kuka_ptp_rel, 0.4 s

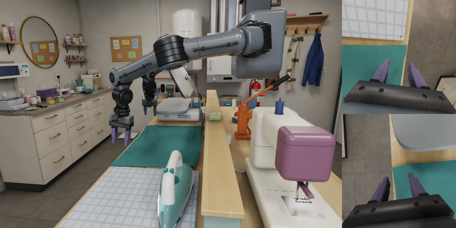R joints 89 14 -117 66 -78 -9 49, 593 -226 110, 13 -38 -92, -99 -12 -9, 52. L joints 83 36 -102 74 -68 -6 32, 593 274 106, 13 1 -99, 99 -10 13, 51. Torso joints 630. Base. Camera 210 1111 452, 17 -95 -25, -99 -17 -3

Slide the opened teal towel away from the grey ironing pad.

R: PTP_REL {A1 1.29, A2 -0.21, A3 -1.77, A4 1.23, A5 1.01, A6 1.28, A7 5.92}
L: PTP_REL {A1 -0.38, A2 0.49, A3 1.22, A4 0.78, A5 -0.30, A6 -0.57, A7 5.11}
